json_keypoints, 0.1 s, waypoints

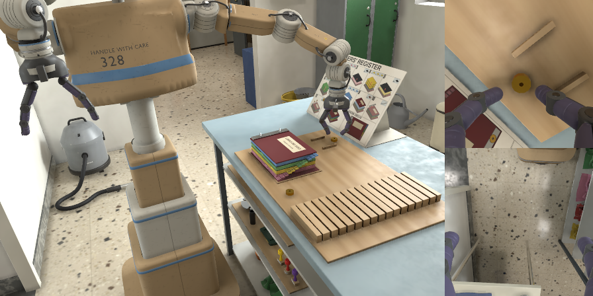R 470 -217 395, 0 0 -100, 0 100 0, 126, tips 0 -74 146, 0 74 147. L 246 681 52, 0 0 -100, -60 -80 0, 35, tips 0 26 146, 0 -25 147. Base. Camera 1310 -108 679, -85 26 -46, 34 93 -10
{"right": {"points": [469.9, -216.5, 515.0, 469.7, -289.8, 395.1, 469.7, -143.7, 394.9], "thumb": [0.0, -74.4, 146.1], "index": [0.0, 73.6, 146.7]}, "left": {"points": [245.6, 681.2, 172.3, 229.6, 659.2, 52.2, 262.6, 702.8, 52.3], "thumb": [0.0, 26.1, 146.3], "index": [0.0, -25.2, 146.7]}, "base": [0.0, 0.0, 0.000]}

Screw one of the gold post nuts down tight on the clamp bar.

{"right": {"points": [470.0, -216.4, 514.6, 469.9, -289.6, 394.7, 470.0, -143.5, 394.6]}, "left": {"points": [242.7, 679.8, 144.5, 226.6, 658.3, 24.5, 259.9, 701.4, 24.6], "index": [0.0, -26.4, 145.9]}, "base": [0.3, 0.0, 0.000]}
